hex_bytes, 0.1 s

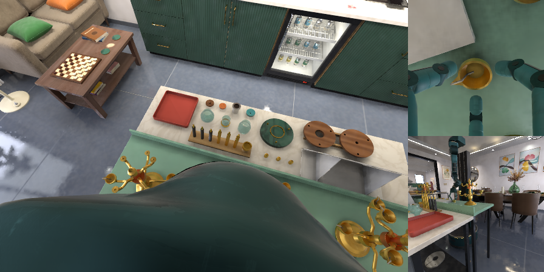R -10 912 113, 0 100 1, -92 0 -40, 55, tips 0 -36 152, 31 18 152, -31 18 152. Base. Camera 1719, 0 89 46, 100 0 0

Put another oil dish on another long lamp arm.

7FD806834800800800A1E800800800800800800800800800800800800
